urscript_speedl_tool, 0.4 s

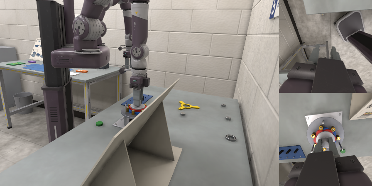R 7 302 801, 1 100 -1, -33 0 -94, 24. L -68 263 1453, -1 100 0, -62 -1 -78, 40. Base. Camera 409, 1 31 95, 100 -4 0

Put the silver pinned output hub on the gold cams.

speedl(in_tool([-0.001, 0.000, 0.001, 0.00, 0.00, 0.00]), a=5) # right
rq_move(255) # right
speedl(in_tool([0.000, 0.000, 0.000, 0.00, 0.00, 0.00]), a=5) # left
rq_move(148) # left
set_base([0.000, 0.000, 0.000])
